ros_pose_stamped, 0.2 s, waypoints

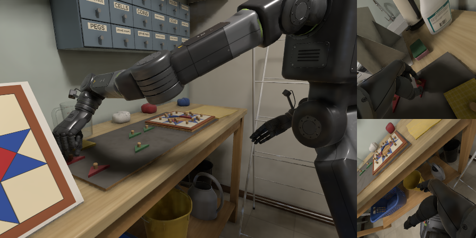R 255 -8 -9, -21 87 -45, 91 0 -42, 96, tips 15 -12 123, 21 106 124, 4 106 125, -13 107 122, -28 104 102. L 296 726 34, 0 0 -100, 57 -82 0, 11, tips 15 -28 124, 15 -65 125, 6 -44 74, -10 -41 66, -21 -39 59. Base. Camera -390 665 305, 88 -39 -26, -41 -91 -1
right_pose: {position: {x: 0.2546, y: -0.0078, z: -0.0088}, orientation: {x: -0.675, y: -0.518, z: -0.215, w: 0.479}}
right_gripper: {position: 0.0960}
right_thumb: {thumb_x: 0.0149, thumb_y: -0.0120, thumb_z: 0.1231}
right_index: {index_x: 0.0211, index_y: 0.1057, index_z: 0.1242}
right_middle: {middle_x: 0.0039, middle_y: 0.1062, middle_z: 0.1253}
right_ring: {ring_x: -0.0126, ring_y: 0.1067, ring_z: 0.1216}
right_little: {little_x: -0.0282, little_y: 0.1044, little_z: 0.1022}
left_pose: {position: {x: 0.2956, y: 0.7263, z: 0.0335}, orientation: {x: -0.955, y: -0.296, z: 0.002, w: 0.000}}
left_gripper: {position: 0.0114}
left_thumb: {thumb_x: 0.0147, thumb_y: -0.0281, thumb_z: 0.1242}
left_index: {index_x: 0.0151, index_y: -0.0654, index_z: 0.1254}
left_middle: {middle_x: 0.0063, middle_y: -0.0437, middle_z: 0.0739}
left_ring: {ring_x: -0.0098, ring_y: -0.0405, ring_z: 0.0659}
left_little: {little_x: -0.0213, little_y: -0.0391, little_z: 0.0595}
base: {forward: 0.0000, left: 0.0000, turn_left: 0.000}

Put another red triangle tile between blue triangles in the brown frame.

right_pose: {position: {x: 0.2545, y: -0.0078, z: -0.0087}, orientation: {x: -0.675, y: -0.518, z: -0.216, w: 0.480}}
left_pose: {position: {x: 0.2956, y: 0.7264, z: 0.0337}, orientation: {x: -0.955, y: -0.296, z: 0.002, w: 0.001}}
left_gripper: {position: 0.0051}
left_thumb: {thumb_x: 0.0147, thumb_y: -0.0321, thumb_z: 0.1242}
left_index: {index_x: 0.0151, index_y: -0.0604, index_z: 0.1254}
left_middle: {middle_x: 0.0062, middle_y: -0.0438, middle_z: 0.0741}
left_ring: {ring_x: -0.0099, ring_y: -0.0406, ring_z: 0.0657}
left_little: {little_x: -0.0211, little_y: -0.0390, little_z: 0.0595}
base: {forward: 0.0000, left: -0.0001, turn_left: 0.000}
